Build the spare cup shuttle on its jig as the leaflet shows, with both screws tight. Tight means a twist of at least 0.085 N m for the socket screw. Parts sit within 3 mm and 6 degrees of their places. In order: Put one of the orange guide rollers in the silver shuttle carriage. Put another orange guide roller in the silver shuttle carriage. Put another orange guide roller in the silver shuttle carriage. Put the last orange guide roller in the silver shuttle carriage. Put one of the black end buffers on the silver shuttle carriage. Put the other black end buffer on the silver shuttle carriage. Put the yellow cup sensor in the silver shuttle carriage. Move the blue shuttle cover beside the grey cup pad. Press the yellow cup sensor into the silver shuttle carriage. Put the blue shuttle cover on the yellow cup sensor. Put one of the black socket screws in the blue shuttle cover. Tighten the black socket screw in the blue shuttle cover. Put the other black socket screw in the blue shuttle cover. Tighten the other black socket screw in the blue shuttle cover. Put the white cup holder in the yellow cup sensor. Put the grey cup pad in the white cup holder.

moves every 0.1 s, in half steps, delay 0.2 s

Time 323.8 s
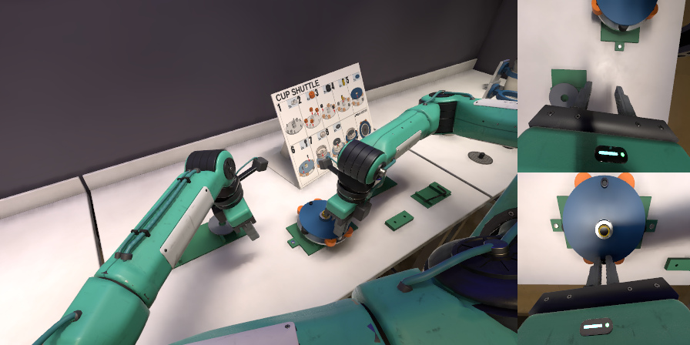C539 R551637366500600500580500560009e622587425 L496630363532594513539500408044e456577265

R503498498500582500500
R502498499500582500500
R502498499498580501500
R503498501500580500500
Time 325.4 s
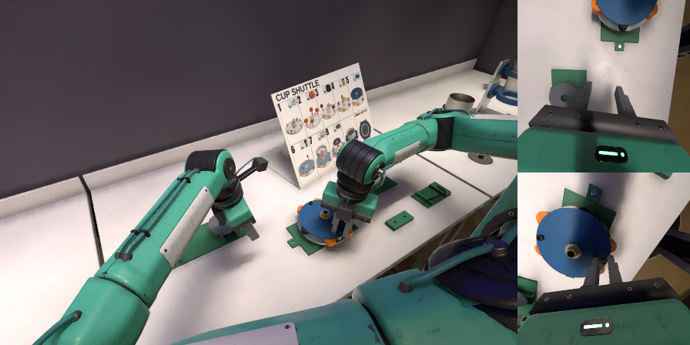C539 R551637366500600501589500454016e623598422 L496630363532594513539500408044e456577265

R502498499500378500500
R503498498500378500500
R504498499500378500500
R504498499498378501500
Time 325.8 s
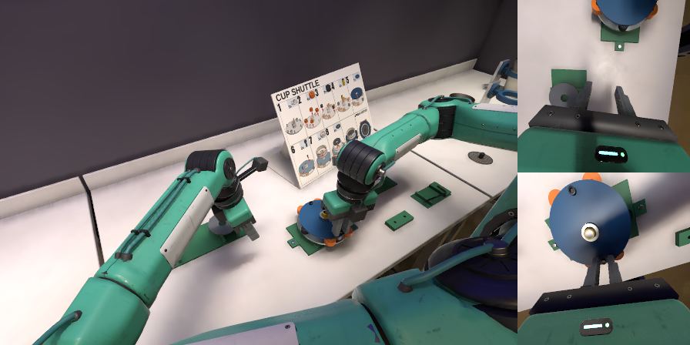C539 R551637366500600501595500533016e622590424 L496630363532594513539500408044e456577265

R502498499498378501500
R502498499500378500500
R502498499501378502500
R503498498500378500500
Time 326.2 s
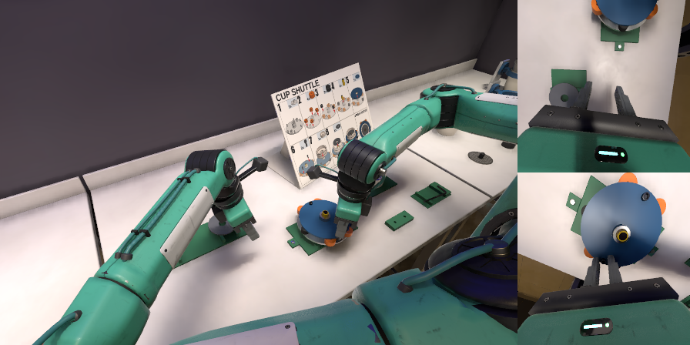C539 R551637366499600500523500597016e622583427 L496630363532594513539500408044e456577265

R503498498500378500500
R502498499500378500500
R502498499498392501500
R502498499498438501500
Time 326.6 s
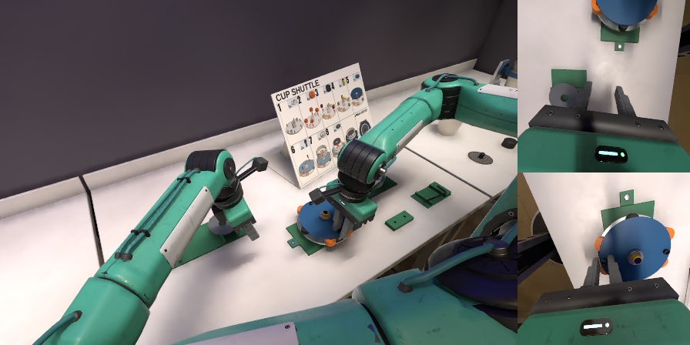C539 R551637366500600500438500579016e621576428 L496630363532594513539500408044e456577265

R504498499500480500500
hold
R502498499
hold
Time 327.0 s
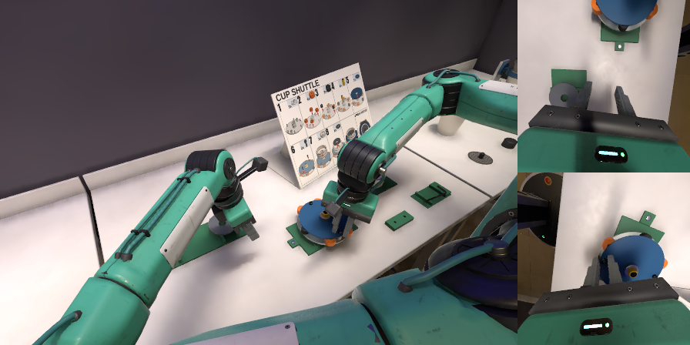C539 R551637366500600499413500549016e620573428 L496630363532594513539500408044e456577265

hold
hold
R504498499500500500496
hold
R502500499500500500497
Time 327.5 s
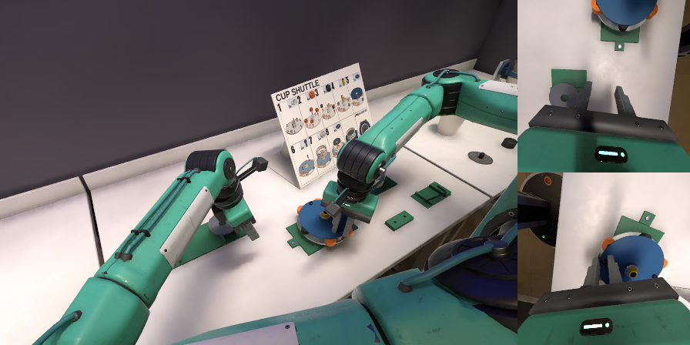C539 R551637366500600499413500549016e620573428 L496630363532594513539500408044e456577265

R502500499500500500497
R502498499500500500497
hold
hold
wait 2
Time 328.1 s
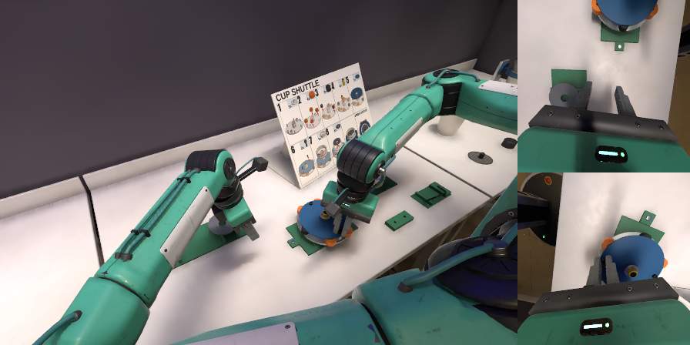C539 R551637366500600499413500549009e620573428 L496630363532594513539500408044e456577265

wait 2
R502498499501510502500
R502498499501540502500
R503498501500566500500
R503498501498578501500
R503498501500582500500
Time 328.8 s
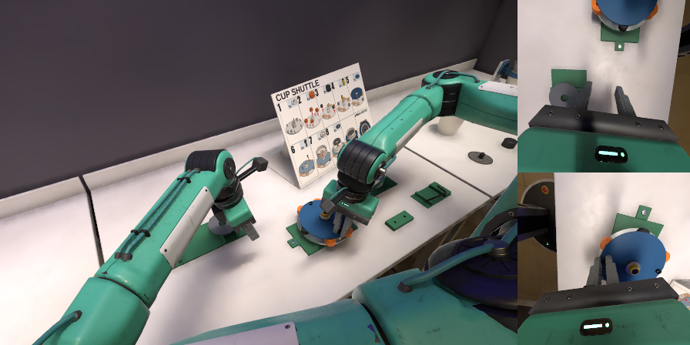C539 R551637366500600500424500565009e620574428 L496630363532594513539500408044e456577265

R503498501500582500500
R503498498500580500500
R503498498500580500500
R503498498500580500500
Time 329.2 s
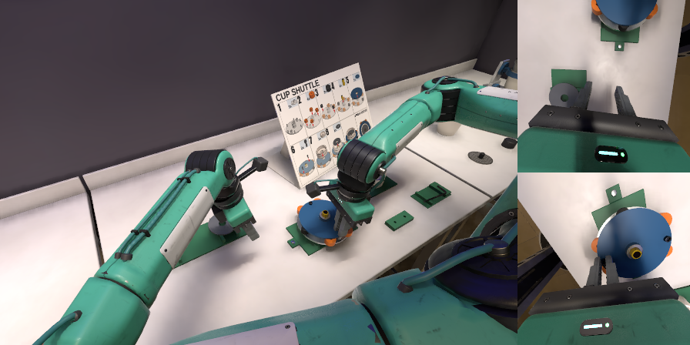C539 R551637366499600499474500597009e621578427 L496630363532594513539500408044e456577265

R503498501500580500500
R504498499500582500500
R503498501500582500500
R503498498500580500500
